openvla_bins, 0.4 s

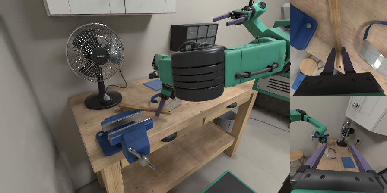R 382 -374 739, -91 36 -19, -38 -58 72, 80. L 62 70 673, -25 81 54, 35 -44 82, 21. Camera 414, -3 -88 -47

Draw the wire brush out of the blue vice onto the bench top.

128 128 128 128 128 128 255 129 133 131 129 128 128 1
